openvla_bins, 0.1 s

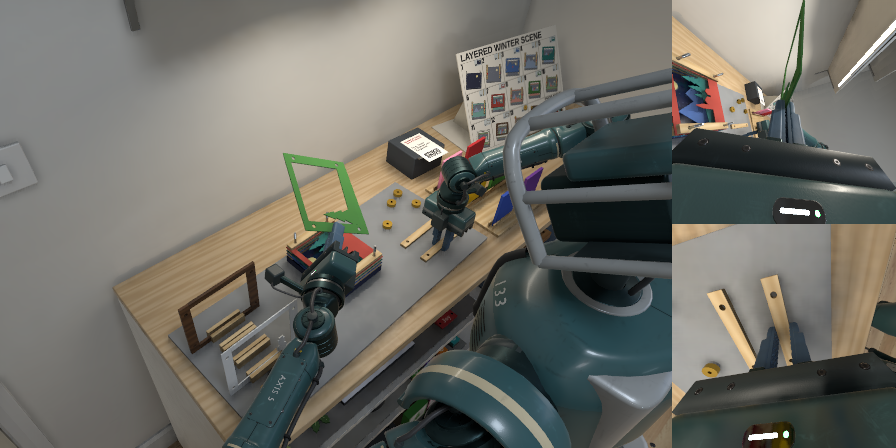R 253 45 1228, -4 72 69, 71 50 -49, 17. L 1 14 903, 15 -71 69, 52 -54 -66, 1. Base. Camera 1694, 3 -72 -69

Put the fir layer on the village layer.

128 128 128 128 128 128 0 132 125 134 128 129 114 1 128 128 128
